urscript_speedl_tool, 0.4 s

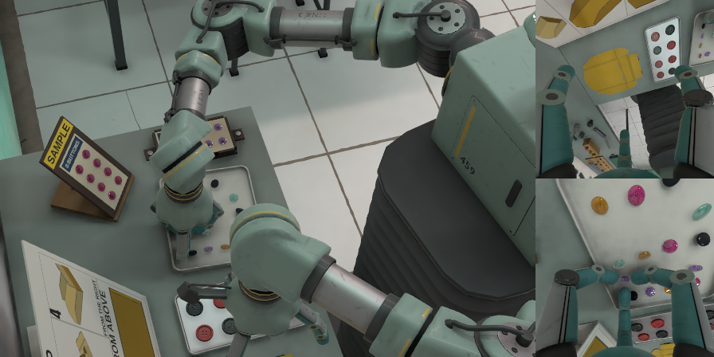R -83 1322 747, -1 100 0, 84 1 -54, 20, tips 0 -18 133, 15 9 132, -16 9 132. L 35 1090 471, 0 100 0, -48 0 88, 142, tips 0 82 147, 71 -41 147, -71 -41 147. Base. Camera 1331, 3 84 55, 100 -4 0

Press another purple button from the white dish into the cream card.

speedl(in_tool([0.000, 0.000, 0.000, 0.00, 0.00, 0.00]), a=5) # right
rq_move(239) # right
set_thumb([0.000, 0.018, 0.000]) # right
set_index([-0.012, -0.009, 0.001]) # right
set_middle([0.012, -0.007, 0.000]) # right
speedl(in_tool([0.000, 0.000, 0.000, 0.00, 0.00, 0.00]), a=5) # left
rq_move(0) # left
set_thumb([0.000, 0.000, 0.000]) # left
set_index([0.000, 0.000, 0.000]) # left
set_middle([0.000, 0.000, 0.000]) # left
set_base([0.000, 0.000, 0.000])
